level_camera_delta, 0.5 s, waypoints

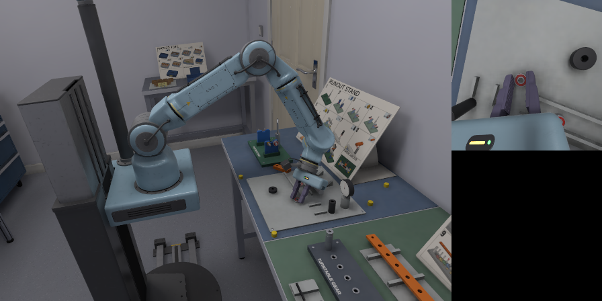R 177 594 782, -44 82 -37, -65 0 76, 21. Base. Camera 611, -4 46 89, 100 8 0

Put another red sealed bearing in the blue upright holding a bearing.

R500470530527497506489 B500500500
